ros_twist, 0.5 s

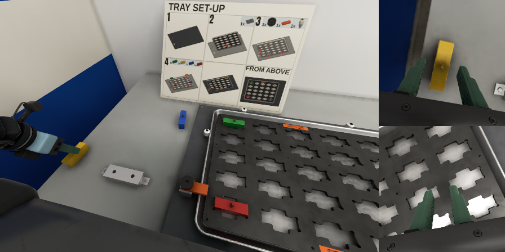R 436 -488 140, 48 -12 -87, -22 -98 1, 24. L 357 462 44, 37 1 -93, -3 -100 -2, 49. Base. Camera 192 17 432, 66 15 -73, 22 -98 0

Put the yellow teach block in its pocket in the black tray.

right_twist: {linear: {x: 0.000, y: 0.000, z: 0.000}, angular: {x: 0.00, y: 0.00, z: 0.00}}
right_gripper: {position: 0.024}
left_twist: {linear: {x: 0.006, y: -0.005, z: -0.044}, angular: {x: 0.00, y: 0.00, z: 0.00}}
left_gripper: {position: 0.049}
cmd_vel: {linear: {x: 0.000, y: 0.000}, angular: {z: 0.000}}
